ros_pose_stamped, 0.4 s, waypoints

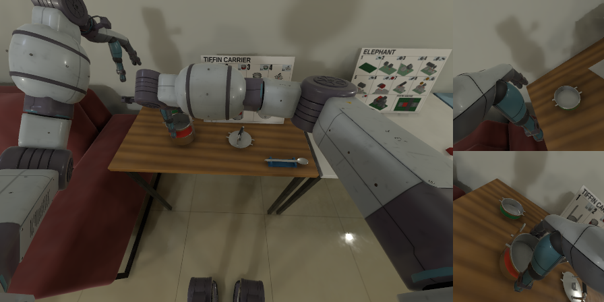R 708 237 97, -2 -2 -100, 100 -8 -2, 119, tips 21 -14 151, 30 128 154, 6 130 155. L 873 453 243, 0 0 -100, -100 0 0, 119, tips 21 14 152, 30 -130 154, 6 -130 154. Base. Head 3 54. Camera 226 4 561, 59 3 -81, 5 -100 0
right_pose: {position: {x: 0.7080, y: 0.2371, z: 0.0969}, orientation: {x: -0.734, y: -0.679, z: 0.016, w: 0.001}}
right_gripper: {position: 0.1190}
right_thumb: {thumb_x: 0.0212, thumb_y: -0.0140, thumb_z: 0.1514}
right_index: {index_x: 0.0298, index_y: 0.1282, index_z: 0.1541}
right_middle: {middle_x: 0.0056, middle_y: 0.1298, middle_z: 0.1551}
left_pose: {position: {x: 0.8727, y: 0.4528, z: 0.2430}, orientation: {x: -0.707, y: 0.707, z: 0.000, w: 0.000}}
left_gripper: {position: 0.1190}
left_thumb: {thumb_x: 0.0214, thumb_y: 0.0135, thumb_z: 0.1519}
left_index: {index_x: 0.0299, index_y: -0.1296, index_z: 0.1536}
left_middle: {middle_x: 0.0058, middle_y: -0.1301, middle_z: 0.1545}
base: {forward: 0.0000, left: 0.0000, turn_left: 0.000}
head: {pan: 0.051, tilt: 0.942}

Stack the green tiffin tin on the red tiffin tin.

right_pose: {position: {x: 0.7075, y: 0.2367, z: 0.2192}, orientation: {x: -0.735, y: -0.678, z: -0.001, w: 0.001}}
right_thumb: {thumb_x: 0.0213, thumb_y: -0.0142, thumb_z: 0.1513}
right_index: {index_x: 0.0300, index_y: 0.1296, index_z: 0.1539}
right_middle: {middle_x: 0.0057, middle_y: 0.1301, middle_z: 0.1550}
base: {forward: 0.0001, left: 0.0000, turn_left: 0.000}
